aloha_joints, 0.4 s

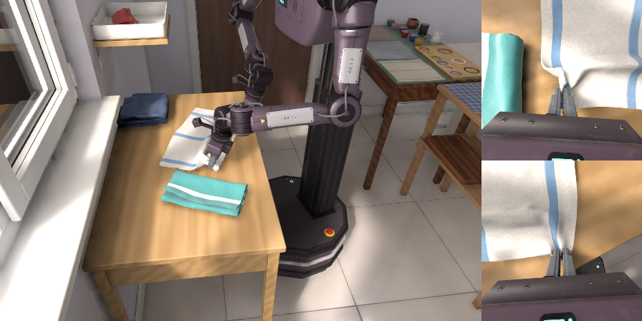R joints 14 42 -85 115 -3 -85 126, 237 -116 781, 26 -21 -94, -62 -78 0, 5. L joints 4 19 -23 91 -50 -59 35, 444 110 783, 22 -19 -96, -64 -77 1, 4. Torso joints 823. Base. Camera 707 1032 1577, -29 -72 -64, -93 37 0
[0.064, 0.329, -0.393, 1.582, -0.880, -1.035, 0.616, 0.04, 0.240, 0.729, -1.490, 2.000, -0.053, -1.479, 2.205, 0.05, 0.823, 0.000, 0.000, 0.000]

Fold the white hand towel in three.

[0.061, 0.302, -0.328, 1.620, -1.006, -1.097, 0.670, 0.00, 0.198, 0.742, -1.434, 2.037, -0.060, -1.492, 2.173, 0.06, 0.823, 0.000, 0.000, 0.000]
